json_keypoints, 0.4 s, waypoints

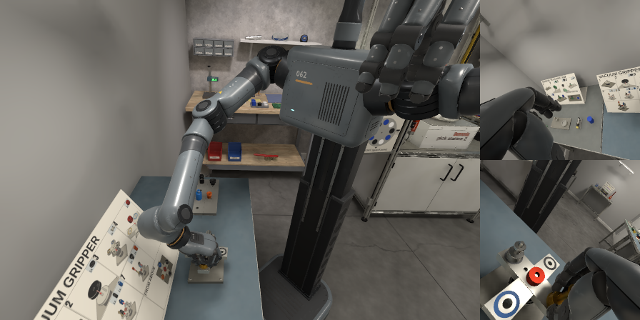R 514 -42 90, 0 0 -100, -86 51 0, 17, tips 17 29 124, 25 62 125, 6 63 125, -14 43 56. L 435 256 659, 0 0 -100, -100 0 0, 96, tips 17 13 122, 29 -106 123, 6 -107 125, -18 -107 121. Base. Camera 743 333 700, -59 -62 -51, -74 67 4
{"right": {"points": [514.6, -41.8, 209.7, 530.4, -51.3, 89.7, 498.5, -32.3, 89.7], "thumb": [17.2, 28.7, 123.5], "index": [24.8, 61.8, 124.6], "middle": [5.6, 62.9, 124.6], "ring": [-13.6, 43.0, 56.3]}, "left": {"points": [435.3, 255.9, 779.1, 377.3, 256.0, 659.2, 493.3, 256.0, 659.1], "thumb": [16.9, 12.7, 122.0], "index": [29.1, -106.0, 123.5], "middle": [5.6, -106.9, 124.6], "ring": [-18.0, -107.0, 121.0]}, "base": [0.0, 0.0, 0.000]}

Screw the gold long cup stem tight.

{"right": {"points": [501.9, -53.0, 242.9, 521.0, -65.0, 122.9, 482.8, -42.2, 122.8], "thumb": [15.9, 23.9, 123.4], "index": [25.5, 67.9, 124.6], "middle": [5.6, 69.1, 124.4], "ring": [-13.5, 42.5, 57.8]}, "left": {"points": [435.2, 256.8, 779.0, 377.2, 256.9, 659.0, 493.2, 256.8, 659.0]}}
